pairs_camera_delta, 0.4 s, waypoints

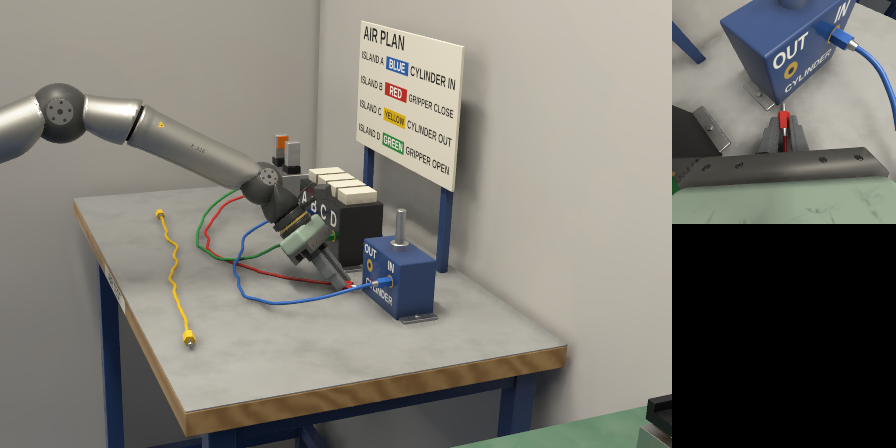R 8 101 1646, 63 78 4, -30 28 -91, 15. Camera 626, 3 -95 -31

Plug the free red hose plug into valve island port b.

position x=-38 y=-70 z=+21 rotation rx=+1.3 ry=-13.1 rz=-4.1 grip=-15
